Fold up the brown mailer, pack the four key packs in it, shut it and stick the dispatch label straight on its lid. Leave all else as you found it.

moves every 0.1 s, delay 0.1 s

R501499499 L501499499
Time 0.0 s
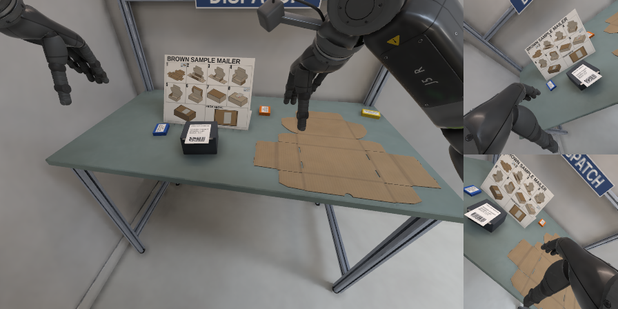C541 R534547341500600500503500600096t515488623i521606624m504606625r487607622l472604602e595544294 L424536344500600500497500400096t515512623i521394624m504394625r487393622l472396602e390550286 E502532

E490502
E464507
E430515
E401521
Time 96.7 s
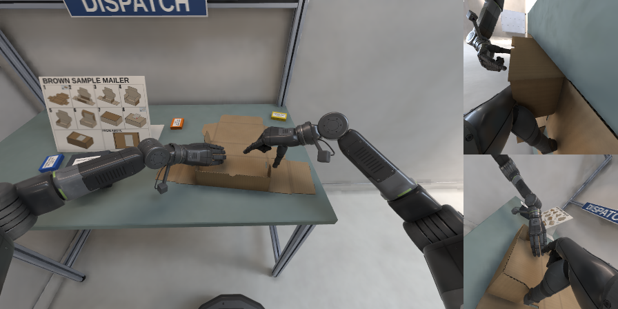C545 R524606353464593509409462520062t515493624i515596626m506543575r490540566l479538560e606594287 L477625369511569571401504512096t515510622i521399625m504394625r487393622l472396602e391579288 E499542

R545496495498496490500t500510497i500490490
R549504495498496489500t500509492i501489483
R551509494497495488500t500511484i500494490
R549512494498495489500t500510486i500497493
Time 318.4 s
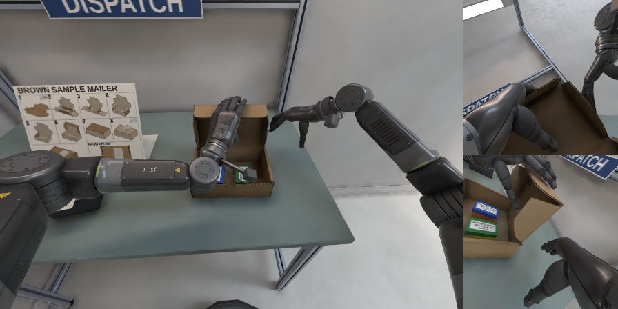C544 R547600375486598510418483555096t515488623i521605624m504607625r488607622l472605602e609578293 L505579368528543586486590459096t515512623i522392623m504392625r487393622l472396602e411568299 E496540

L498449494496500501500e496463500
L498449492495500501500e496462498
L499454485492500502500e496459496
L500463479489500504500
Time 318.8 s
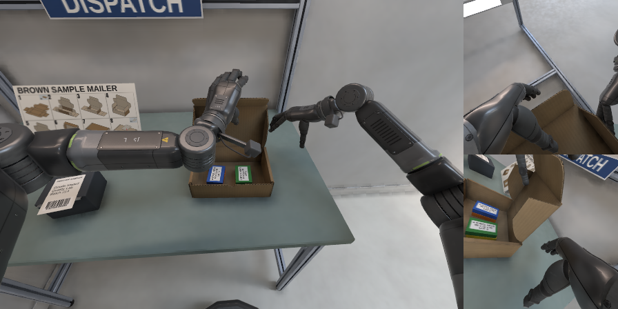C544 R547599375486598510418482555096t515488623i521605624m504607625r488607622l472605602e609578293 L505559366528549582484587453096t515512623i521394624m504393625r487393622l472396602e409553300 E496540

L501467483486500506500
L502469494484500506500
L503469508483500506500
L504473519484500505500l500500501e516465495
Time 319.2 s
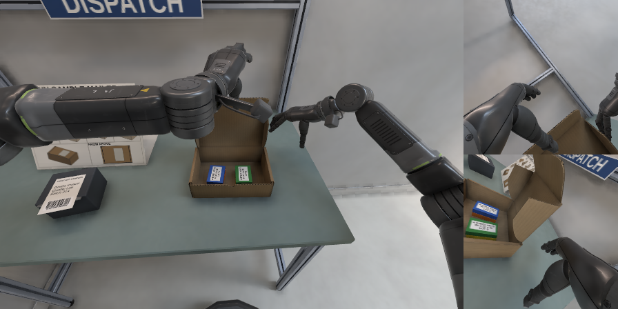C544 R547599375486598510418482555096t515488623i521605624m504607625r488607622l472605602e609578293 L506545360524566571479575437096t515512623i521394624m504394625r487393622l472396602e410536297 E496540

L506489528488500504500
L506508534493500502500
L505518533495500501500
L503517525
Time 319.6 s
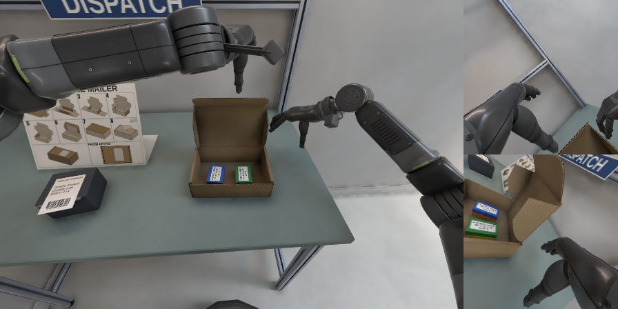C544 R547599375486598510418482555096t515488623i521605624m504607625r488607622l472605602e609578293 L508541371519579558474561425096t515512623i521394624m504394625r487393622l472396602e418528298 E496540

L502510513499500500500
hold
hold
hold
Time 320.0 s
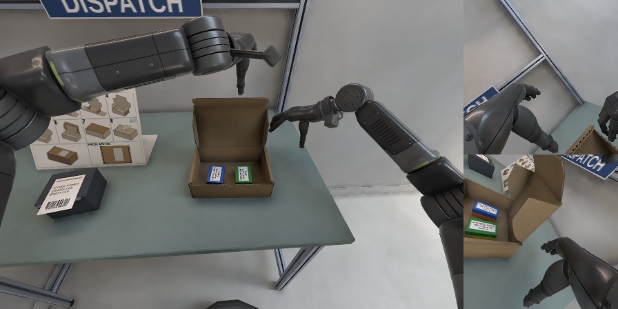C544 R547599375486598510418482555096t515488623i521605624m504607625r488607622l472605602e609578293 L510546378519581555474558423096t515512623i521394624m504394625r487393622l472396602e421531300 E496540

hold
hold
hold
hold
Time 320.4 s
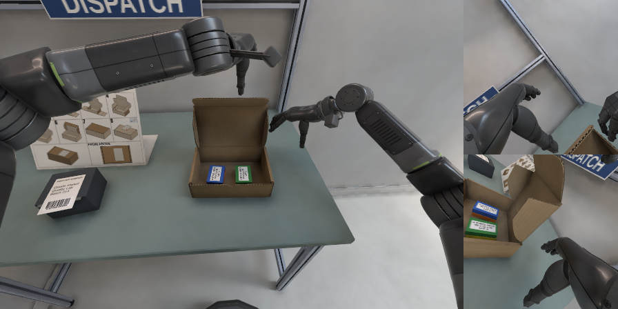C544 R547599375486598510418482555096t515488623i521605624m504607625r488607622l472605602e609578293 L510546378519581555474559423096t515512623i521394624m504394625r487393622l472396602e421531300 E496540

hold
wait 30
L498502493
L498506485
L499511473497500501500e493498497
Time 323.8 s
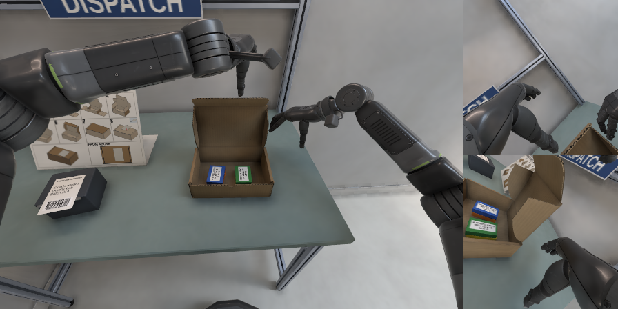C544 R547599375486598510418482555096t515488623i521605624m504607625r488607622l472605602e609578293 L509547376519581555474558423096t515512623i521394624m504394625r487393622l472396602e421531300 E496540

L501514465494500502500e494494496
L501517463491500504500
L501520466489500504500
L502523468488500504500
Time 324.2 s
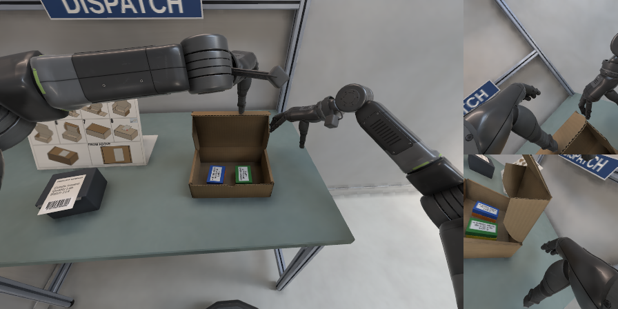C544 R547599375486598510418482555096t515488623i521605624m504607625r488607622l472605602e609578293 L510555361515588546472548417096t515511623i521394624m504394625r487393622l472396602e418530299 E496540

R497500499 L501526470488500504500t500502499
R489504496 L501528472489500504500t500501500
R479509493 L501530474489500504500e505501502
R470514490500499500500 L501534476488500504500
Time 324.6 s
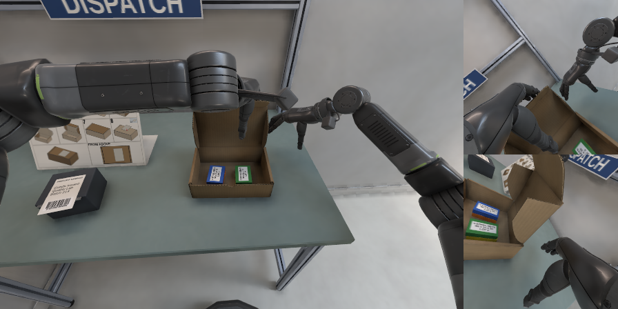C544 R545601374486598510418482555096t515488623i521605624m504607625r488607622l472605602e609579293 L511566350511594533470534411096t515513623i521393624m504394625r487393622l472396602e419531299 E496540

R465517488 L500537478488500504500
R464517487 L500542481488500505500
R468516489 L501544486487500505500t500498501i500502501m501510503r500502500l500501501
R472514489 L501534493490500503500m500507502r500503500
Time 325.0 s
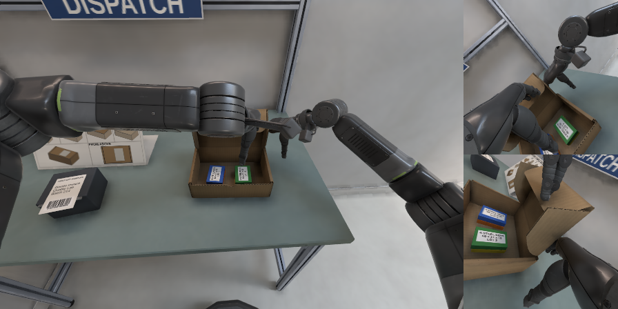C544 R531608370485598510418482555096t515488623i520605624m504607625r488607622l472605602e605583295 L511581341505598518469519407096t515513623i521394624m504392625r487393622l472396602e421534302 E496540

R478511490500499499500 L499523498494500501500t500495501i500504501m500504500r500502500
R487505493i501500500 L497515500497500501500t500497501i500504501m500499500r500503500l500502501e502506502
L498511501497500501500t500489503i500509502m500503500r500505500l500504502e501502501
L499508502500500500500t500480503i500512501m500507500
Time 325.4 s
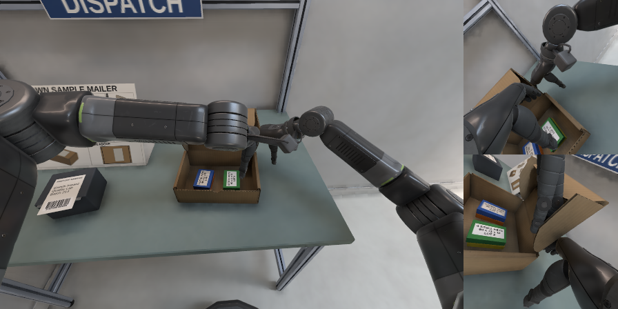C544 R524612367485598509418483555096t515488623i521605624m504607625r488607622l472605602e603586295 L511592339503599510469510406095t515508624i521399626m504397626r487398622l473400604e423539303 E496540

L499507501503500499500t500479503i500512501r500506500l500503502
Ri500502499 L497506500506500498500t500507498i500496499m500500499r500501500
L496504500506500497500t500511497i500497499m500503500r500504500l500503501
L497503501506500497500m500505500r500504500l500502501
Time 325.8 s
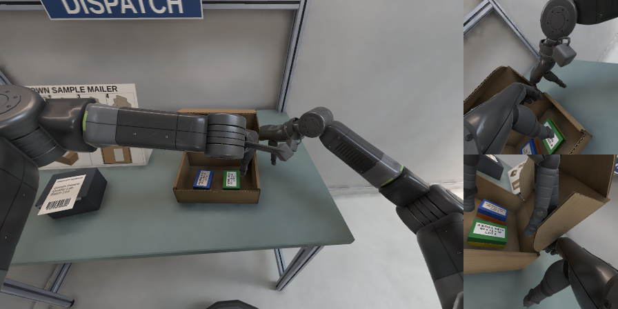C544 R524612367485598509418483554096t515488623i521604625m504607625r488607622l472605602e603586295 L511595340504599515469515406077t515497626i521406626m504403625r488403622l473404607e422541303 E496540

Ri500503499 L497502502506500498500t500499499l500502501
Ri500504499 L498502502506500498500t500496500i500503500m500505500r500504500l500503501
Ri500504498 L498502501505500498500t500495500r500504500l500503501
Ri500503499 L497503501506500498500t500496500i500503500
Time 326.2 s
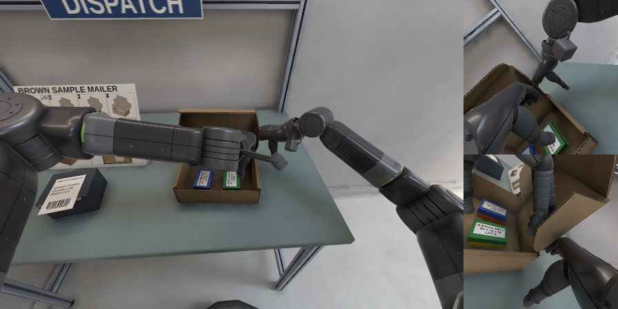C544 R524612367485598509418483554096t515488623i521606624m504607625r488607622l472605602e603586295 L510596342508597524469525408073t515498625i521409626m504410625r488409622l473409608e420544303 E496540

L497503501507500498500t500493500i500502500m500502500
L498502499505500498500t500499500i500500499m500501500
Lt500497500i500501500m500502500
Ri500499500 Lt500502500m500499500
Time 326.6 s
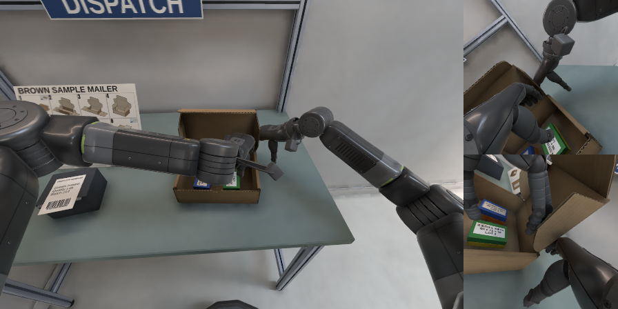C544 R524612367485598509418483554096t515488623i521608623m504607625r488607622l472605602e603586295 L510597343510595530470532410067t515494625i521411625m504411625r488411622l473409608e419547303 E496540

Lm500499500
Ri500499500 Lm500499500
hold
R500497499i500499501 L498498498t500504500i500496500m500497500r500496500l500497499
R506491500i500498501 L493495490499500501500t500509500i500490500m500491500r500491500l500493497
R514484501500501500500i500499500 L488491482t500513499i500487499m500486500r500487500l499489495
R520479502500502500500 L483485475498501501500t500513498i500490499m500487500r500487500l499490495e485487492
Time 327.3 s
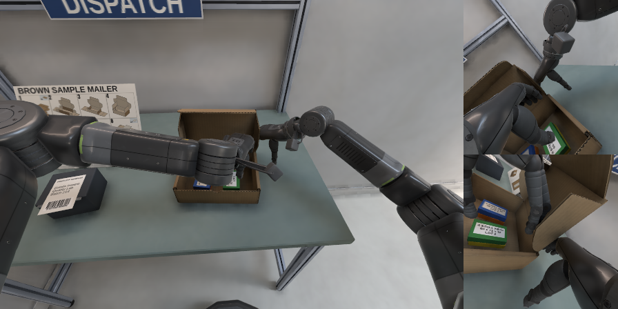C544 R525611367485598509418483554096t515488623i521606624m504607625r488607622l472605602e603585295 L509597341509595529470531410077t515499625i521407626m504407625r488406622l473406607e418546302 E496540

R523477502500502500500i500501500 L479478473496501501500i500494499r500493500e478479488
R521477502i500501500 L476467477496501501500i500496499r500496499
R517481502500501500500 L475459482496501501500m500499500
R509490501 L475455486495500502500r500499500
